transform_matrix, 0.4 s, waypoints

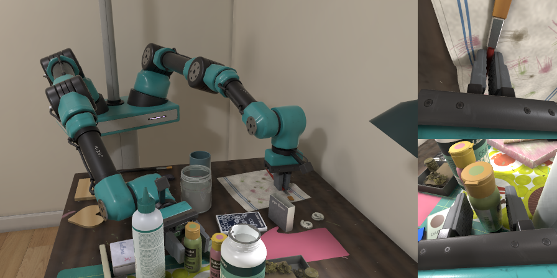R 1002 -222 813, 99 2 -15, 2 -100 0, 46. L 866 162 774, 2 -1 -100, -37 -93 0, 8. Camera 1478 -510 1258, -77 53 -37, 56 83 1
right matrix: 0.148 0.021 0.989 1.002 0.003 -1.000 0.020 -0.222 0.989 0.000 -0.148 0.813; gripper: 0.046
left matrix: 0.930 -0.368 0.015 0.866 -0.368 -0.930 -0.010 0.162 0.018 0.004 -1.000 0.774; gripper: 0.008

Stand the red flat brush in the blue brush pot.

right matrix: 0.148 0.044 0.988 0.991 0.007 -0.999 0.044 -0.221 0.989 0.000 -0.148 0.834
left matrix: 0.923 -0.384 0.016 0.865 -0.384 -0.923 -0.023 0.161 0.024 0.015 -1.000 0.797; gripper: 0.006
